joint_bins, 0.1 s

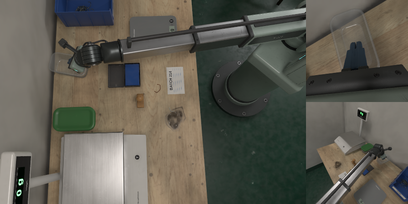R joints -57 99 200 253 -21 -67 -145, 688 843 75, 56 26 -79, 42 -91 0, 1. Camera 186 893 1035, 14 -16 -98, -73 -68 1

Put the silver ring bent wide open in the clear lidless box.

128 126 127 127 128 130 129 1
